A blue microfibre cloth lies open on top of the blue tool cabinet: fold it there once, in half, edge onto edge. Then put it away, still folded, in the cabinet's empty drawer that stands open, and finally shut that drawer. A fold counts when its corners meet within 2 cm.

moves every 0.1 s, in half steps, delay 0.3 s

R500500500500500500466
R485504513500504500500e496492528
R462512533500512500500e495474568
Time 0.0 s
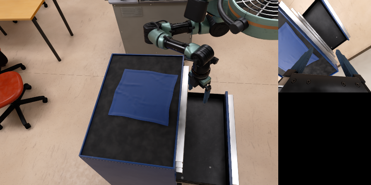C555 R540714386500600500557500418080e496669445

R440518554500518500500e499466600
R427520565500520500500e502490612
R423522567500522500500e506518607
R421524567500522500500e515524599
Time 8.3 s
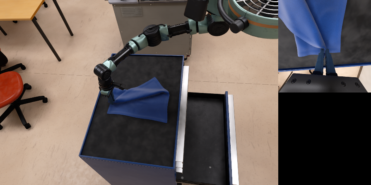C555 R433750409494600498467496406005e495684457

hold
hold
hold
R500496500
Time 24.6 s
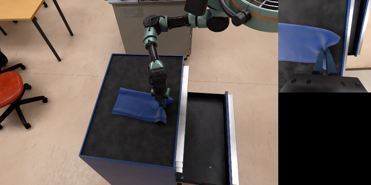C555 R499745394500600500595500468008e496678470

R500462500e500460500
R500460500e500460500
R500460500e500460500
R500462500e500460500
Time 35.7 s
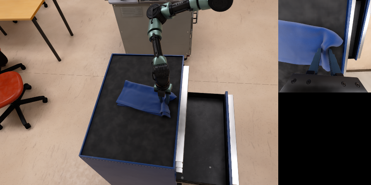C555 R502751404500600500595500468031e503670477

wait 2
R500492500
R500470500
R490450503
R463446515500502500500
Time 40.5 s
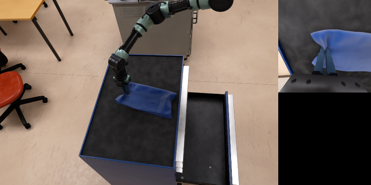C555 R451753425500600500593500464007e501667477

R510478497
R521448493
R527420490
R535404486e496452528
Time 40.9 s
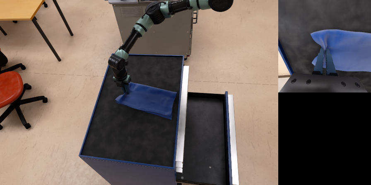C555 R451753425500600500593500464007e501667477

R539400487e496450524
R541402485e497450518
R547404483
R551406484
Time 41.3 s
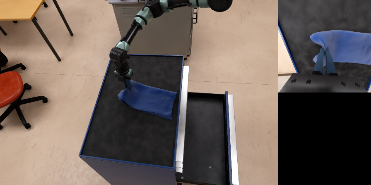C555 R457737423499600500593501464007e501660483

R557408482
R562410480e498454502
R562412480
R562414478
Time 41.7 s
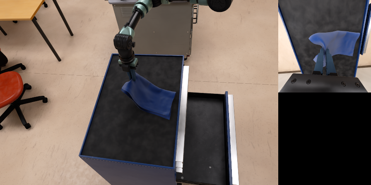C555 R467716419499600500593501463007e501650487

R566418477
R570422471500502498500e495454480
R577436461500510498500e492456467
R582452452500518498500e489464455
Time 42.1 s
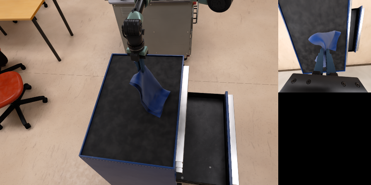C555 R481696415499600500593501464007e501640487

R584470444500532498500e488468443
R585484438500546498500e489468433
R587492434500548498500e491468425
R587496432500544498500e496468419
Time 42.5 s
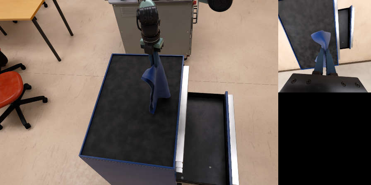C555 R498681407499600500590501457007e499631481

R587498434498544500500e502470416
R585498434498544500500e508470414
R585498434498542498500e515472409
R587498432498544498500e517490403
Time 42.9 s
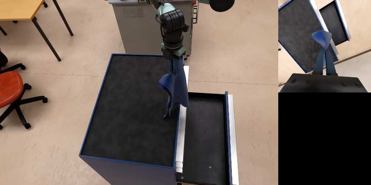C555 R517679392500600501571501430006e498623464

R585498434500544500500e521504399
R583498436500542500500
R574498443498538500500
R559498454498530500500e528498438
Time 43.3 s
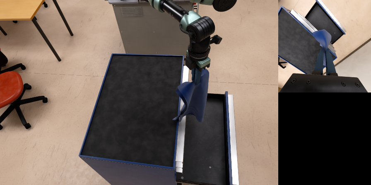C555 R537679377500600500545500411006e500618443

R534500474498518498500e515508465
hold
R498500500
hold
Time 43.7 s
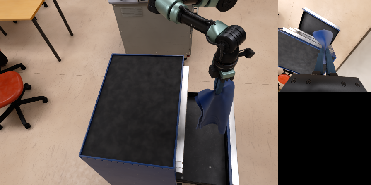C555 R553678365500600501519501402006e508617424

hold
hold
hold
R499532490500506500500
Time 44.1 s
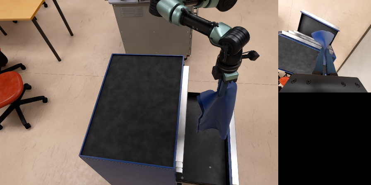C555 R554678364500600500516500401006e508618423

R498566478500510500500
R498586470500512500500
R496594468498512500500
R496598468498512502500e506544472
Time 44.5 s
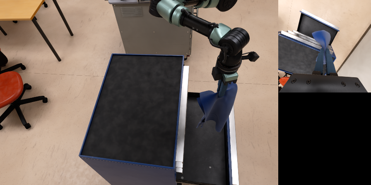C555 R554681363500600500515500401006e508619422

R498598468498514502500e512542469
R498598468498514500500e514548469
R496598468498512500500e514552473
R496596468498514500500
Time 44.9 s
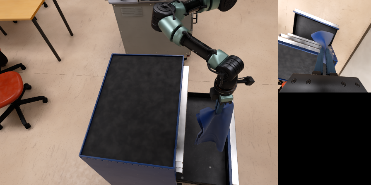C555 R554702356500600500506500400006e509630416

R496596468498514500500
R496598468498512500500
R498598468498514500500e530556474
R498596468498516500500e536554472
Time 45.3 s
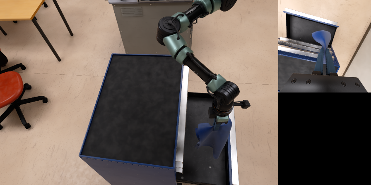C555 R553724349500600500496500400006e512642409

R496596470498514500500e538556477
R497600480498510500500
R501600492
R502600506
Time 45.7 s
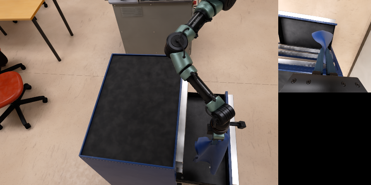C555 R552746342500600500486500401006e519655403

R503598518e528554502
R507588539e513542511
R512576561e494536524
R515570573e486534529
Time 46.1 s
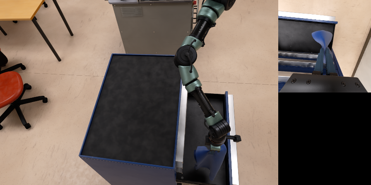C555 R552769340500600500482500402006e527669401

R515566577
R514564579
R514564581e491548547
R514564581e495564566
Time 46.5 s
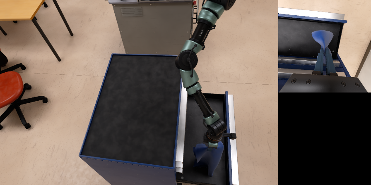C555 R555788352500600499482500402006e528678406

R514564579e505568573
R515564577e513564573
R514564579e517558569
R514564579e521552568
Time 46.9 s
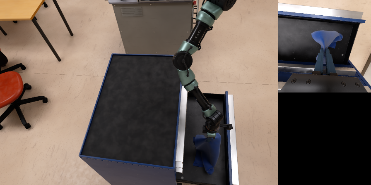C555 R558802370500600499482499402006e526689417

R514564579e529550568
R514566579e534542563
R514566579
R514564579
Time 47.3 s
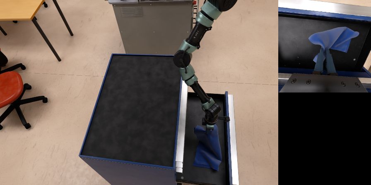C555 R561817388500600499482499402006e529701433

R513564573e541530537
R509568547e563532519
R505568518e579528488
R502554504e576520473
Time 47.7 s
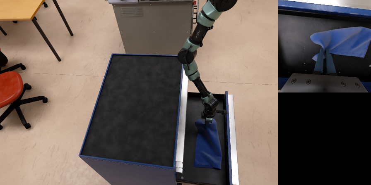C555 R564831405500600499482499402006e536709444

R500538500e564512468
R498522502e544506475
R498508502e519502491
Re504502498
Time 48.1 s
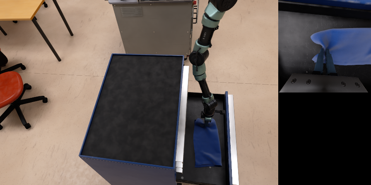C555 R566846412500600499482499402006e552715444

hold
hold
hold
R500500500500500502540
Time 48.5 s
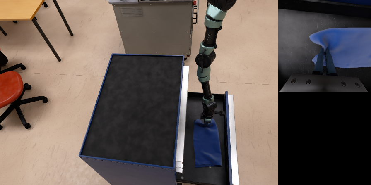C555 R566848412500600499482499402006e558715441

hold
hold
hold
hold
hold
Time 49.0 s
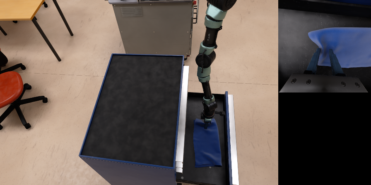C555 R566848412499600499482499402038e558715441

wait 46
R500496498
R500484498
R498472500
R500468500
R504458498e440486520
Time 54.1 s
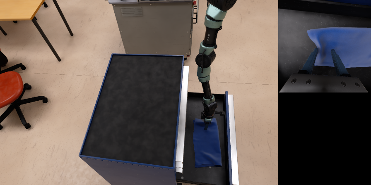C555 R566848412499600499482499402046e557715441

R510434499
R516420501
R522420500
R524432496
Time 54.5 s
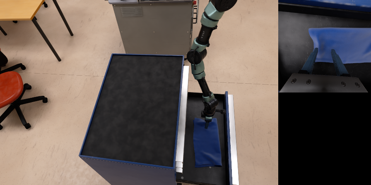C555 R566840411499600499482499402046e546714448

R516462495
R504488496
hold
hold
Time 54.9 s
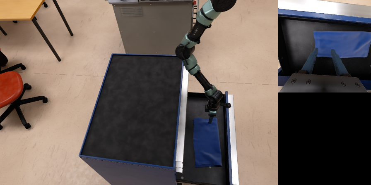C555 R570823411499600499482499402046e533709453

hold
hold
R502502498
hold
hold
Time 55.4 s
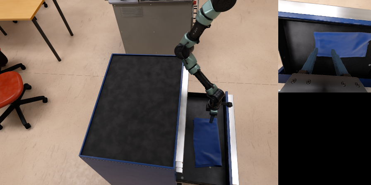C555 R571822411499600499482499402046e533709453

hold
R500506500
R500520500e498516494
R500534500e496532494
R500540500e498540500
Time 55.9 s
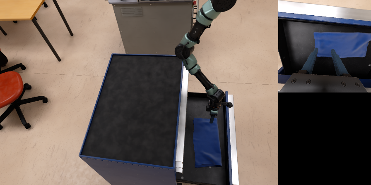C555 R571822411499600499482499402046e533709453

R500536500e498540502
R500524500e496528502
hold
hold
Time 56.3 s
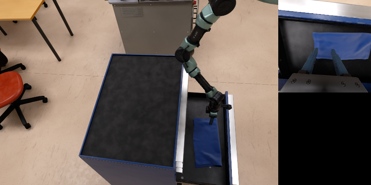C555 R571829411499600499482499402046e533715452

hold
R500502500
hold
R496504502504500500460
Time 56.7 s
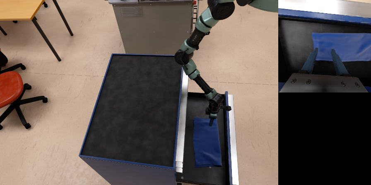C555 R571832411499600499482499402046e533718452

R487510509512500505460
R479516515519500509461
R473520520527500514500
R468524532529500514500
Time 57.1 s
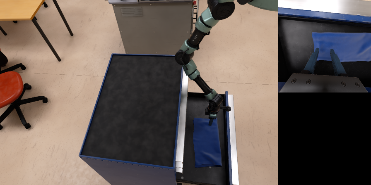C555 R570833411499600502482502402032e533718452

R462528549527500514500
R460530561525500514500
R461530565521500512500
R464528560517500509500
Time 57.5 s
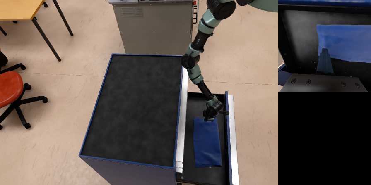C555 R564838417489597522481519404000e540721447

R473524542514500507500
R484520521508500505500
R493520508
R496522500
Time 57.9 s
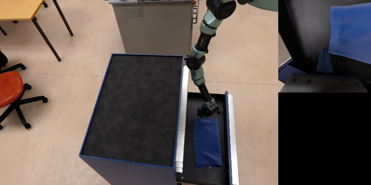C555 R555844431481591536478532408000e547724445

R493520491
R493514489
R493508485
R491502483
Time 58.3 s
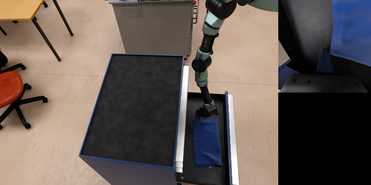C555 R554849432480590539478534409000e554725442

R489500481
R493500483
hold
hold
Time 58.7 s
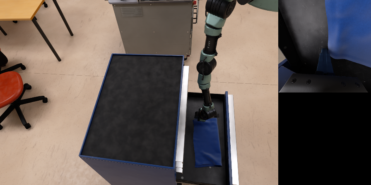C555 R552850429480590538478534409000e559724436

hold
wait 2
R500500502
hold
hold
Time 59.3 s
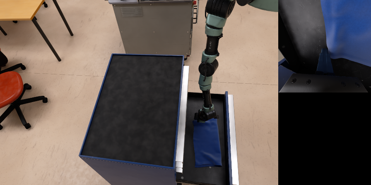C555 R551850427480590538478534409000e561724434

R505496512
R510492523e461506539
R517484519e459504541
R515474513
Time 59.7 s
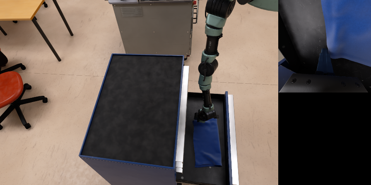C555 R551850428480590538478534409000e561724434

R515470509
R510472505
R506482500
R502494500
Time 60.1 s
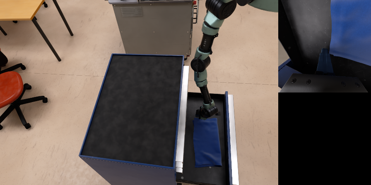C555 R554847432480590538478534408000e551725443

hold
hold
R490500473492498501500
R478500442480496503500
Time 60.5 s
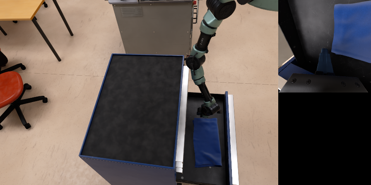C555 R556843432480590538478534408000e547724446

R471502424472496504500
R468502414470496504500
R468500412468496504500
R468502418470496504500e487494489
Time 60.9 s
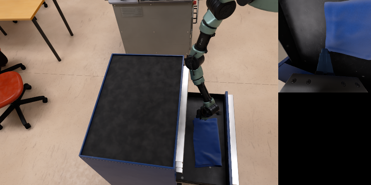C555 R553843424478593529479524405000e545723446

R469512428480498503500e508498471
R474524440492498501500e538500449
R487528463
R497526486
